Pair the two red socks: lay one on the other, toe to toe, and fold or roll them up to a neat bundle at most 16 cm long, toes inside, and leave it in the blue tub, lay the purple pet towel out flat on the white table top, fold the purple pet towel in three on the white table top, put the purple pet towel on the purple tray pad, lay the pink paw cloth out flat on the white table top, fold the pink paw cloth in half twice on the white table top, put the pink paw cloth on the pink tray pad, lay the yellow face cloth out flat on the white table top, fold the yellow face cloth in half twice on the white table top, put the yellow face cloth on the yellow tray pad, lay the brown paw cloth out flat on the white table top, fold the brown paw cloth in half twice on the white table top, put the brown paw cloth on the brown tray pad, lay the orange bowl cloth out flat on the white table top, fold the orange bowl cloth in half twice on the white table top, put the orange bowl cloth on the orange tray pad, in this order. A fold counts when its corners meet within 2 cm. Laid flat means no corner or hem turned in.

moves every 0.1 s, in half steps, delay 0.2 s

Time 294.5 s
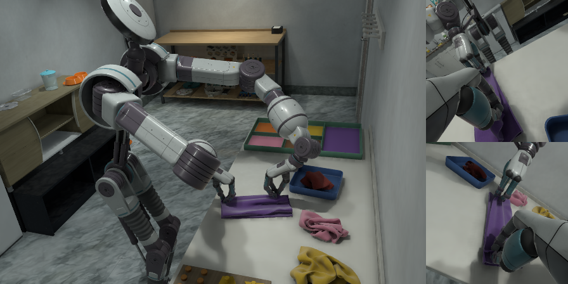C527 R496745601500600500593500464000t521551652i529572655m505568653e479648505 L554740599500600500599500489000t520444650i529437652m505429654e535634677

R500500500 L503500504
R500498500 L505502507
R500496500 L508506511
R500496500 L508508513
R500498502 L508510513500498500500
R500500502 L508512513500496500500
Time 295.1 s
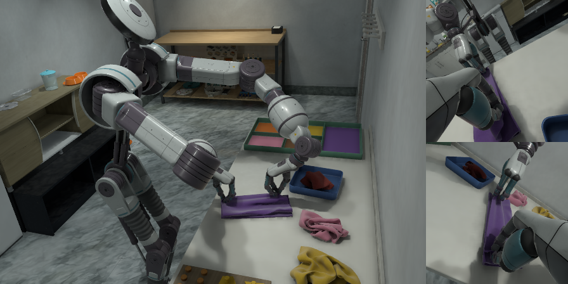C527 R496745601500600500593500464000t521552652i529572655m505568653e479648504 L555740600500600500599500489000t520444650i529437652m505428654e535635678

R500502502 L508514511500494500500
R500504500 L507514507500492498500m501511495
R500506500 L505512505t505480491
L505510503500496500500
L504506501
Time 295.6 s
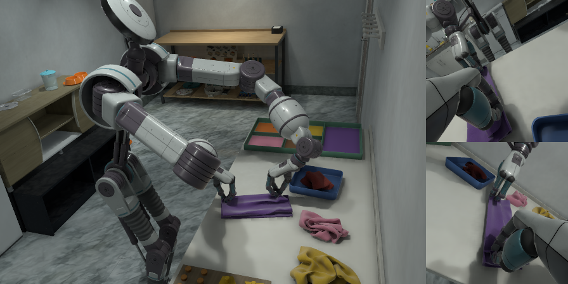C527 R496745601500600500593500464000t521552652i529572655m505568653e479648505 L556743603500600500600500493000t520444649i529437652m505428655e535637680

hold
L502500500
hold
R498502500 L502502502
R498506500e502498502 L502508502
R498510500i500477491 L502516502m501511495
R498508500t502514494i500486494m501499498 L506512499t503492496i500504498m501504497
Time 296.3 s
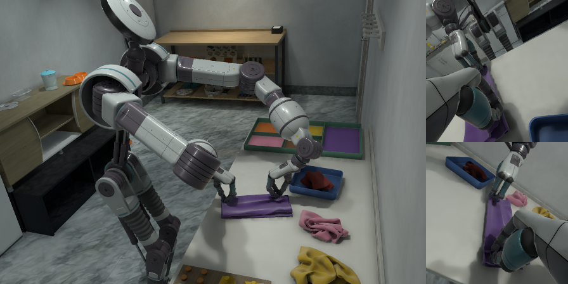C527 R496745601500600500593500464000t521552652i529572655m505568654e479648505 L556745603500600500600500494000t520444649i529437652m505428655e535638680

R494506501t501492500i501504499m501512501 L508506499t502514502i500487501m501492499
R492502503t500477501i500516499m501515500 L510502498t501527504i500478502m500485500
R492500503t499474502i500518500m500517501 L510502498t501530504i500479502m500484500
R494500503i500517500m500513501 L508502499i500478502m500487500
R496500501t500492501i500511500m500507501 L506500499t500508500i500483501m500492500
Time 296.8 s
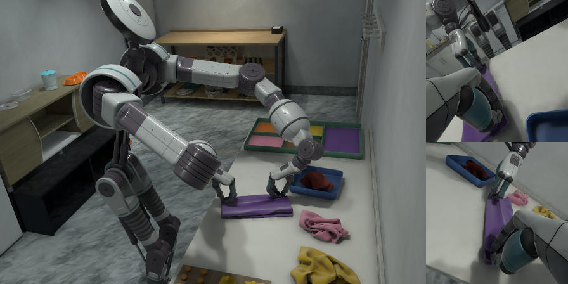C527 R495747601500600500593500464021t522539652i530580654m506580654e479649505 L558747603500600500600500494020t521460652i529423653m506417654e534640679

R498500500t500499500i500503500 L504502499i500487501
R498498500t500501500i500499500 L504500499m501500500
R498490500t500499500i501500500m499503500 L502492500t500502500i500494500m501500500
R500480500i500499500e501484496 L500480500t500504500i500494500m501498500
R502464498t500495500i500503500m500505500 L500466498t500505500i500494500m500496500
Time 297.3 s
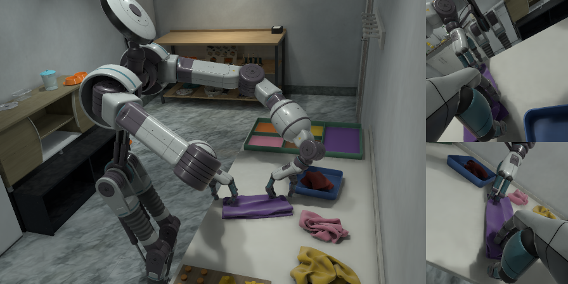C527 R494746602500600500593500464044t521526653i530592654m506589655e479649505 L560746603500600500600500494049t521474653i530403655m506405654e534640678

R499452496t500498500i499500500m500501500e498468488 L497456494t500505500m500496500
R501452492t500495500i500503500m500504500 L493452493t500506500m500496500
R505454491t500499500i500501500m500501500e495464483 L491452493i500503500m500499500
R507464491t500495500i500504500m500504500 L491462493t500505500i500502500m500498500
R507472493t500493500i500507500m500506500 L491472495
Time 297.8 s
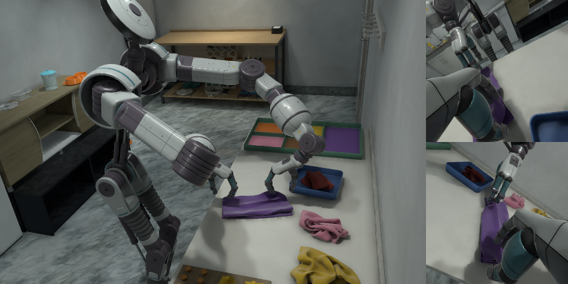C527 R495736600500600500593500464052t521522653i530594654m506594655e478642502 L559736602500600500600500495062t521481653i530397655m506401654e535632681

R505486495500500500500i500506500 L494486499
hold
hold
hold
L500502498500494500500t500499500i500501500m500501500
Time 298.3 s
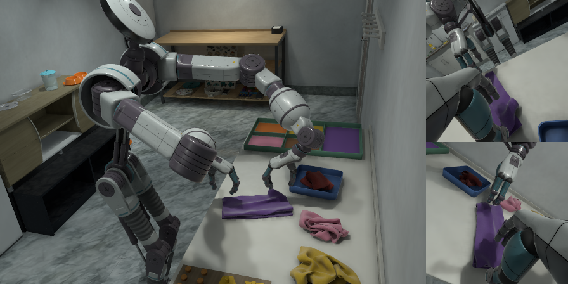C527 R496731599500600500593500464066t521515653i530601654m505601655e477639501 L557731601500600500600500495065t521484653i530399655m506399654e535630682

L498502498500488500500t500498500i500502500m500502500
L497504496500482500500t501497500m500501500
L497504496500476500500t501490500i500506500m500503500
L495506495500472500500t500498500i500503500
L495508497500470500500t500496500i500505500m500505500
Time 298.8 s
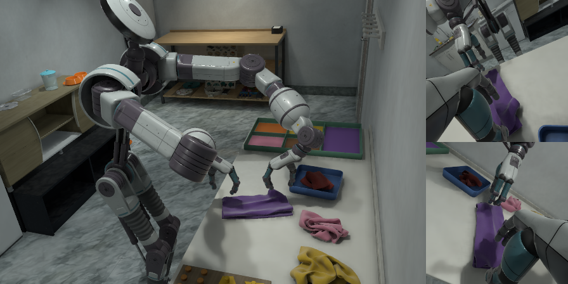C527 R496731599500600500593500464066t521515653i530601654m505601655e477639501 L557732600500600500600500507059t521481653i530402655m506401654e536630684

L495508497500470500500t500497500i500505500m500505500
L497510496498470500500t500497500i500505500m500505500
L495510495498470500500t500497500i500505500m500505500
L495512497498470500500t500497500i500505500m500505500e503498528
L495512497498470500500t500497500i500505500m500505500
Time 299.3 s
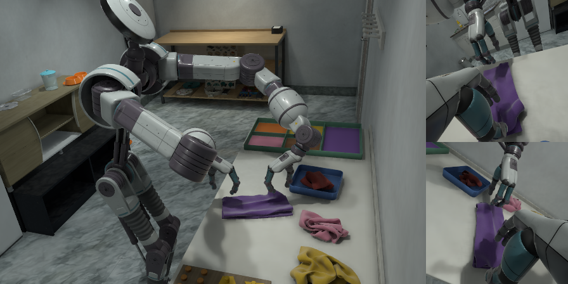C527 R496731599500600500593500464066t521515653i530601654m505601655e477639501 L555734599500600501594500534047t522476653i530409655m506408654e536631691

L496512499498470500500t500497500i500505500m500505500
L497510496498472500500t500497500m500505500
L497510496500474500500t500496500i500503500m500504500
L496512499500480500500i500502500
L498508500498486498500t499496500
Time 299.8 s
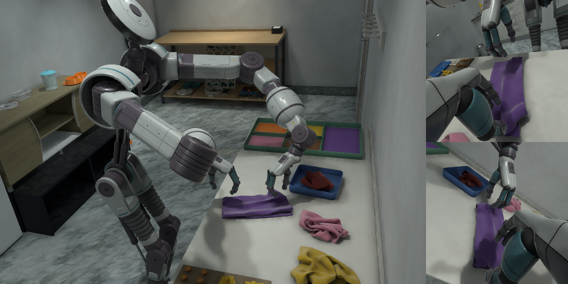C527 R496731599500600500593500464066t521515653i530601654m505601655e477639501 L554737598500600501582500557035t522471653i530416655m506416654e536631697

L500504500498492500500t500498500i500502500m500501500
Lt500491498i500507498m500504499
L500500500500500500500t500498500i501500500m499500500
Li500498500
Lt500503501m500498501
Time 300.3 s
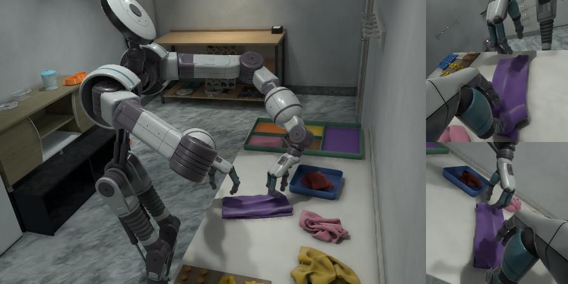C527 R496731599500600500593500464066t521515653i530601654m505601655e477639501 L554738598500600500578500563024t522464652i530421654m506419654e536631700

L499496504496496503500
L499490508494490503500t500502500i500499500m500499500
L500486514491482506500
L499482516487478508500i500498500m500499500
L498484521486474511500t500501500m500499500
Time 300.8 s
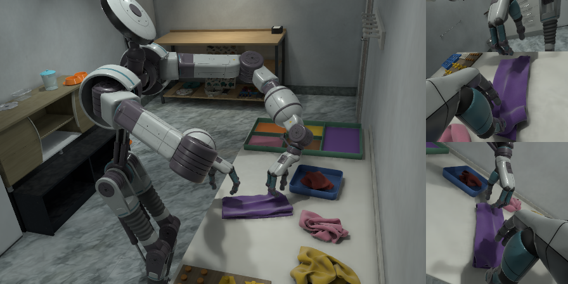C527 R496731599500600500593500464066t521515653i530601654m505601655e477639501 L554737599498600496573504568031t521468653i530417654m506417654e535631705

L498484521484472511500t500502500m500498500
L498484521484472511500
L498486521484472511500i500499500m500498500
L495490519484472511500
L495494519482472511500t500502500i500498500m500499500
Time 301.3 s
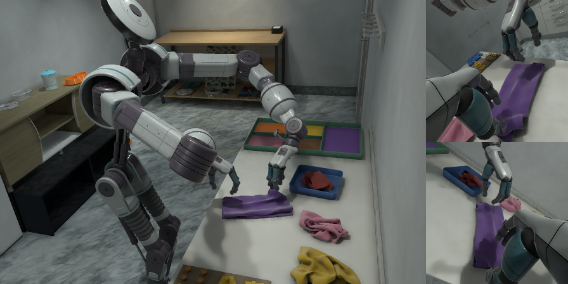C527 R496731599500600500593500464066t521515653i530601654m505601655e477639501 L553732604492598482553520582034t521470653i530415654m506414655e531635723

L496494521483472509500m500499500
L494498521483472509500t500501500
L493498519481472509500
L494504521481472507500
L494506521480472503500
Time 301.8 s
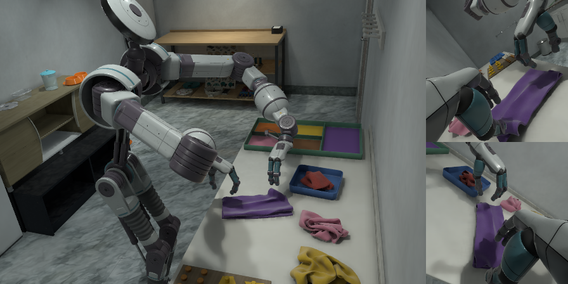C527 R496731599500600500593500464066t521515653i530601654m505601655e477639501 L552731608490593465529536589038t521471653i530413654m506413655e524642740

L494508521478474502500
L492510522478474500500
L492512522478472500500
L489514518478472500500
L489516518478472502500
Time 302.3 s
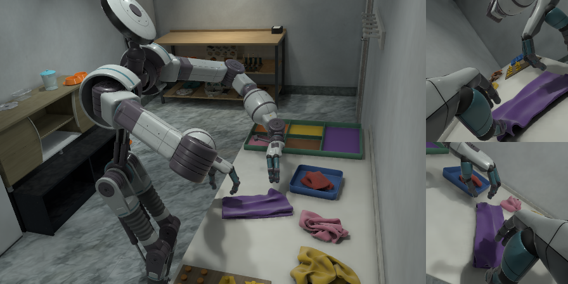C527 R496731599500600500593500464066t521515653i530601654m505601655e477639501 L550732613499585447506552585038t521471653i530413654m506413655e510656756

L489518516478472502500e424582540
L486522515480472499500
L486528511481476497500e416592521
L486534511481478497500e415594511
L489532506483482497500
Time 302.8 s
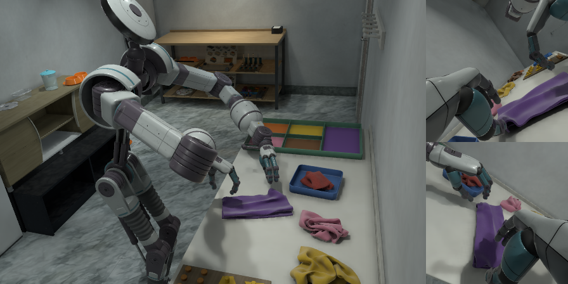C527 R496731599500600500593500464066t521515653i530601654m505601655e477639501 L548737617512575435486566574038t521471653i530413654m506413655e491677766

L491530506487484496500
L494518501
L498510500
hold
hold
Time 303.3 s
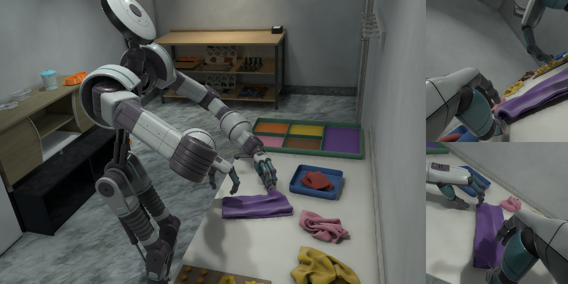C527 R496731599500600500593500464066t521515653i530601654m505601655e477639501 L546742618521569430480573566038t521471653i530413654m506413655e478691766

hold
hold
L498500500
L498500500
hold
hold
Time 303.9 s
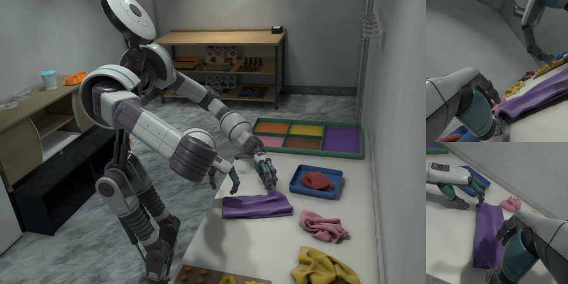C527 R496731599500600500593500464066t521515653i530601654m505601655e477639501 L546742618521568430480573566038t521471653i530413654m506413655e477691766

L499500494
L500500490
L501498482
L502498477
L501498473
L504500475
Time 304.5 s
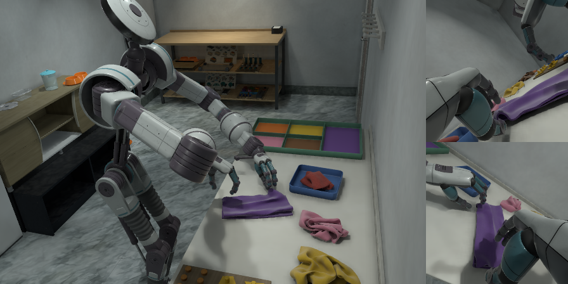C527 R496731599500600500593500464066t521515653i530601654m505601655e477639501 L546742615521568430480573566038t521471653i530413654m506413655e478692765

L503498473
L503498473
L503496471
L505494473
L508492476500498498500
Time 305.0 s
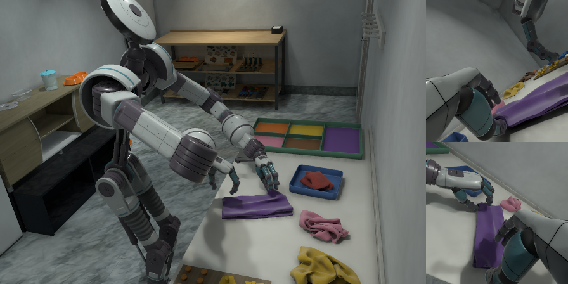C527 R496731599500600500593500464066t521515653i530601654m505601655e477639501 L547742607521569430480573566038t521471653i530413654m506413655e482694759

L511490480500496500500
L514492485500494500500
L520490488500490500500
L523494492500488500500
L523492494500490500500
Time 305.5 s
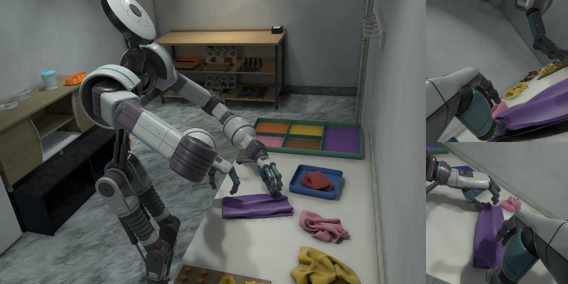C527 R496731599500600500593500464066t521515653i530601654m505601655e477639501 L551739603524569431478573565038t521471653i530413654m506413655e484696755

L524494500500492498500
L523496502500492498500
L517498503
L513496504498496500500
L509498503
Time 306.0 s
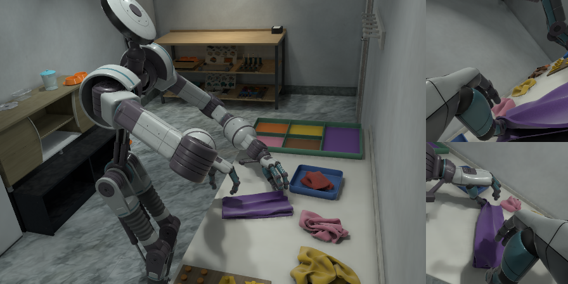C527 R496731599500600500593500464066t521515653i530601654m505601655e477639501 L557738602529568433473573563038t521471653i530413654m506413655e483698753

hold
hold
hold
L498504502t500499500i500501500m500502500
L497508505t500495500i500504500m500505500
L497508507m500505500
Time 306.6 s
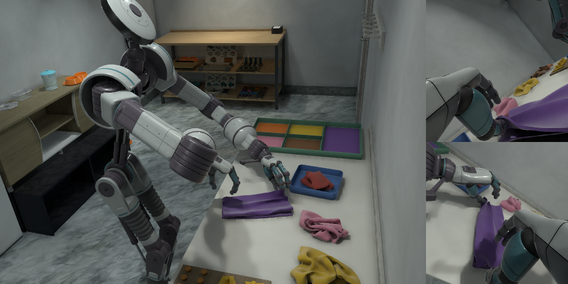C527 R496731599500600500593500464066t521515653i530601654m505601655e477639501 L558738603530568433473573562037t521471653i530413654m506413655e482699753

L499506506t500495500i500505500m500505500
L499506504t500497500i500504500m500505500
L497508505t500496500i500505500m500506500
L495508505t500493500i500507500m500505500
L497506507t500497500i500504500m500505500
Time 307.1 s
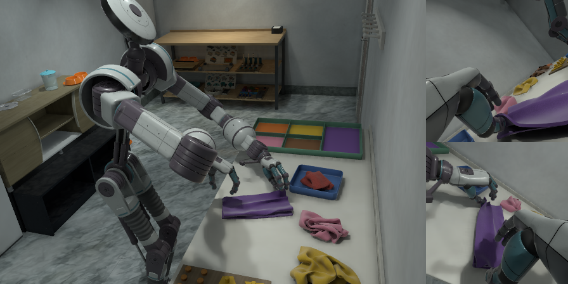C527 R496731599500600500593500464066t521515653i530601654m505601655e477639501 L557740604530568433473573562024t521465653i530420654m506422655e481700753

L499504504t500497500i500504500m500505500
L498502502t500497500i500504500m500505500
L498502500t500496500i500504500m500506500
Lt500496500i500505500m500506500
Lt500496500i500505500m500506500
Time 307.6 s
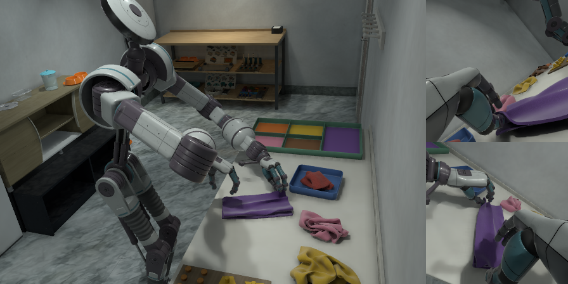C527 R496731599500600500593500464066t521515653i530601654m505601655e477639501 L556741605530568433473574562010t522458653i530427655m506429655e479700754

Lt500496500i500505500m500506500
Lt500496500i500505500m500506500
Lt500496500i500505500
Lt500495500i500506500m500503499
Lt499494500i500506499
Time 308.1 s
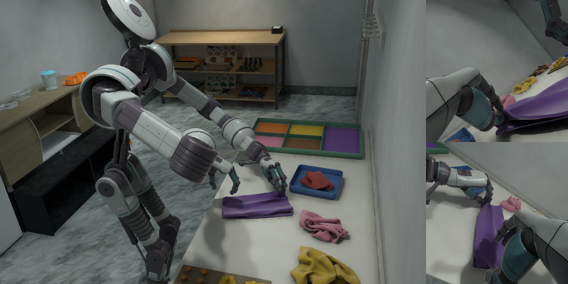C527 R496731599500600500593500464066t521515653i530601654m505601655e477639501 L556741605530568433473573562000t522455654i530433655m506437655e479700754

Lt500492498i500507498m501504498
L500502502t501479492i499515494m501507496
L501502506500504500500t503468486i498523490m501511494
L503502508500506500500t503465485i498524489m501511494
L506502511500508500500
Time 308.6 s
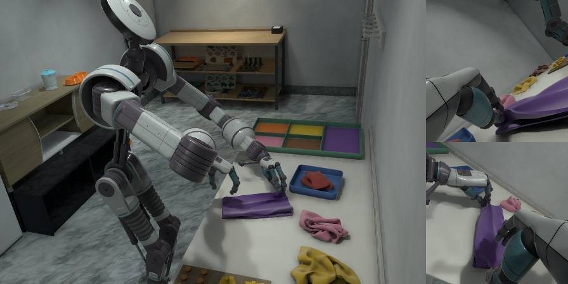C527 R496731599500600500593500464066t521515653i530601654m505601655e477639501 L556741606529568433473573562000t522452653i531436655m506441654e480700754

L504506513500510500500t504469486
L501508520502512500500
L502510512500512502500
L504508511500512500500
L504512510500512500500
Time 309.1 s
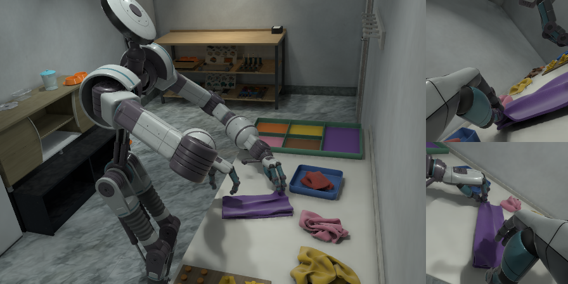C527 R496731599500600500593500464066t521515653i530601654m505601655e477639501 L557742608523568430479573565000t521449653i531437655m506441654e485694756

L503512508500510500500
L503512508502508502500
L501510506502508502500
hold
L500504500500502500500
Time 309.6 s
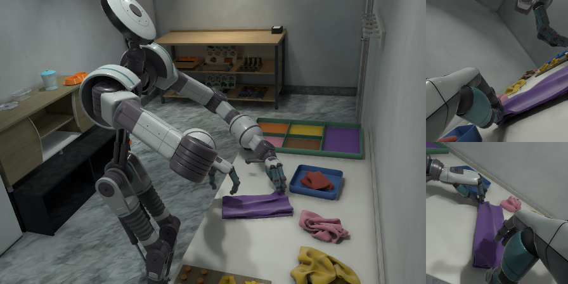C527 R496731599500600500593500464066t521515653i530601654m505601655e477639501 L557745611517568429484573566000t521449653i530437655m506441654e489690755

hold
hold
hold
L500498498t504473488i498520491m500507496
L501496496t502483494i499511495m500502498
L501494492t501499499i499496500m500493500
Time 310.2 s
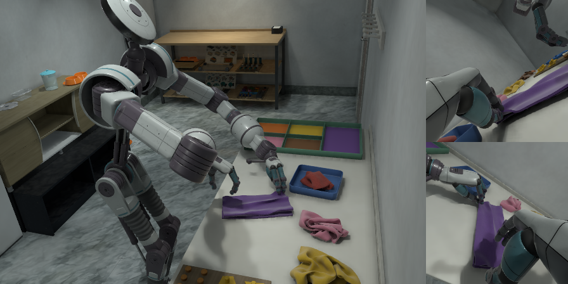C527 R496731599500600500593500464066t521515653i530601654m505601655e477639501 L557746610517568429485573567000t521449653i531437655m506441654e489690755

L501492492t501500501i499498500m500494501
L501494494t501505501i499496499m500491501
L501494496t500509501i499494498m500488501
Lt500513499i499489498m500485500
Lt500514499i499487498m500487500
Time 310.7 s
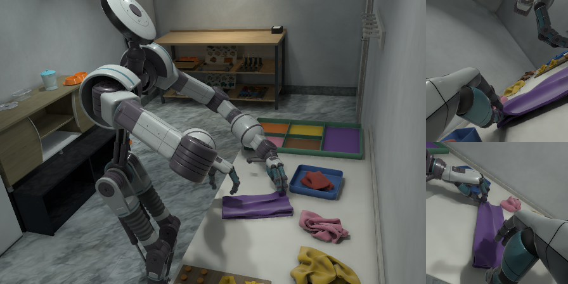C527 R496731599500600500593500464066t521515653i530601654m505601655e477639501 L558744609517568429485573567002t521453654i530431655m506430654e490690755

Li500491500
Lt500505500i501497501m500498500
Lt500501500
Li500500501
L497498509
L495496519t500501500i500499500m500498500
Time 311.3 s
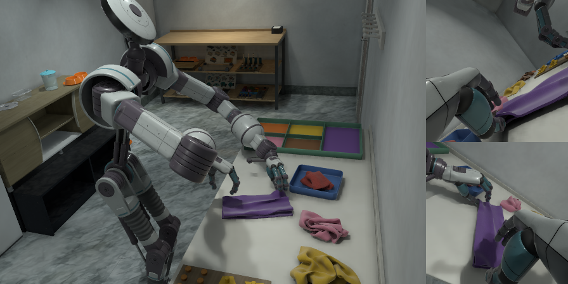C527 R496731599500600500593500464066t521515653i530601654m505601655e477639501 L558744609517568429485573567027t521466653i530419654m506419654e490690755

L494492525504504501500i500499500
L494488525508508501500t500502501i500498500m500497501
L496480521514516502500m500498500
L493480519521522502500t500502500i500498500m500498500
L496472515525524502500i500498500
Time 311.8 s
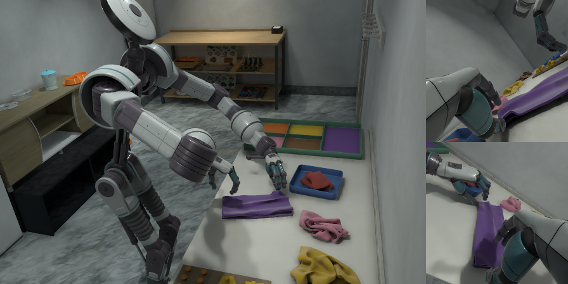C527 R496731599500600500593500464066t521515653i530601654m505601655e477639501 L556742614514571431487570570031t521468653i530417655m506416655e494681759

L496474513527522503500i500499500
L497474507527524503500t500502500i500498500m500498500
L498474502525524502500
L501476496524526498500t500503500i500497500m500497500
L501478496524526496500i500498500m500499500
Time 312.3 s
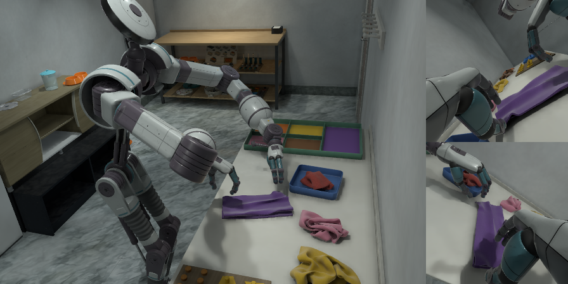C527 R496731599500600500593500464066t521515653i530601654m505601655e477639501 L554736617500584446502554584035t521470653i530414655m506414654e510655757

L501480492524526496500t500503500i500497500m500498500
L499480492524526496500i500499500
L498480488524526496500t500503500i500498500m500497500
L500482486524524496500t501501500m500498500
L499484482524524496500t501502500i500497500m500497500
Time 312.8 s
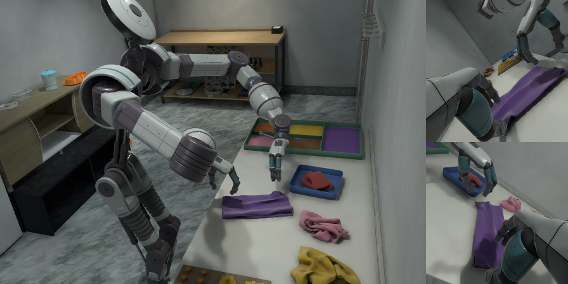C527 R496731599500600500593500464066t521515653i530601654m505601655e477639501 L554731617494593464524536590042t521473653i530411655m506411654e522636745

L499484482521522494500i500498500m500499500
L497486482515518495500t500502500i500498500m500498500e525450445
L498492486512512498500m500499500
L499496492508506499500
hold
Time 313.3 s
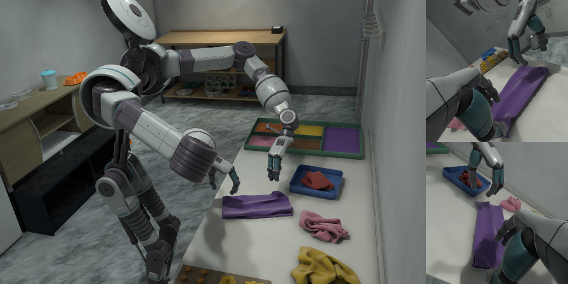C527 R496731599500600500593500464066t521515653i530601654m505601655e477639501 L553728613493598482542520589047t522475653i530408655m506408654e530623731

hold
hold
L502500489502496500500i500501500m500501500
L504502475504490499500t500499500i500502500m500502500
L507504460506484499500t500497500m500501500
